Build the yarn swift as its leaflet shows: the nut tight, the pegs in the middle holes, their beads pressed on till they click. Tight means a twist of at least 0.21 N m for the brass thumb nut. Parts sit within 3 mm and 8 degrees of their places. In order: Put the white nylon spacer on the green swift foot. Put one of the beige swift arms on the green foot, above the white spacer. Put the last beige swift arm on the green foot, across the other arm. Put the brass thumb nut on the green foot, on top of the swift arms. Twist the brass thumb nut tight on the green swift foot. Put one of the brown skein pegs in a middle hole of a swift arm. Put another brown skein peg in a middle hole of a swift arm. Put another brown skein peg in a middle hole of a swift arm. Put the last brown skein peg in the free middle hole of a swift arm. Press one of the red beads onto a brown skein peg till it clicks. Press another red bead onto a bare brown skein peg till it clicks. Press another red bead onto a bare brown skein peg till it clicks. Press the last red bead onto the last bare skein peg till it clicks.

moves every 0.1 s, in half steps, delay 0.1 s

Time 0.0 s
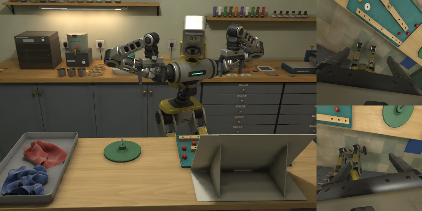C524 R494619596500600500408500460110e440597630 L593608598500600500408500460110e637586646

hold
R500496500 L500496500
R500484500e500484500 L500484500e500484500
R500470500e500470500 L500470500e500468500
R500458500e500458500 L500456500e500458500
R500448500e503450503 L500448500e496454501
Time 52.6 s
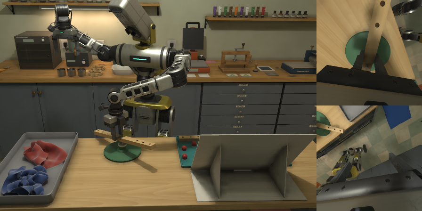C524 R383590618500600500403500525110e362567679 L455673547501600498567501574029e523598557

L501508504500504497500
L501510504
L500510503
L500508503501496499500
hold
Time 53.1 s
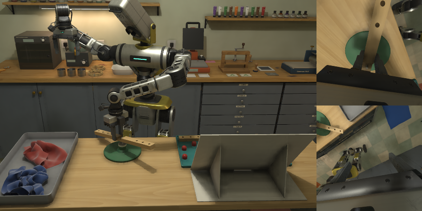C524 R383590619500600500403500525110e362567679 L455673547502600497568500573029e523598558

hold
L500506506500504500500
L500506506500506500500
hold
L500506503503498500500
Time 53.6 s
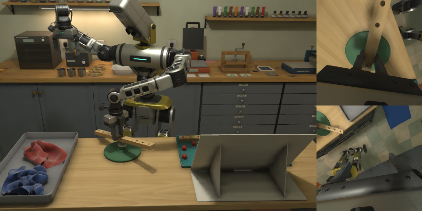C524 R383590619500600500403500525110e362567679 L455673547502600497569501572029e523598557

L498506504503494500500
L500508506500494500500
hold
hold
hold
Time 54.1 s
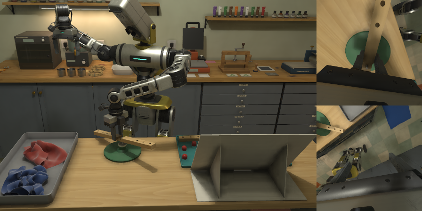C524 R383590619500600500403500525110e362567679 L455673547502600497567501574029e523598557

L500512506504500499500
L501516507506502500500
L500522508
L500526508506502503500
L500528508
L499498499499500499500
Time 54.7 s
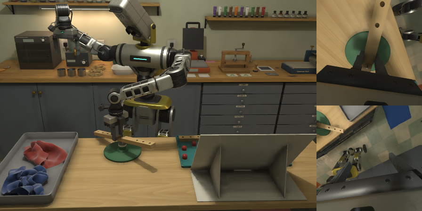C524 R384589619500600500403500525110e362567679 L455674547501600498567501574030e523599557

hold
hold
hold
hold
hold
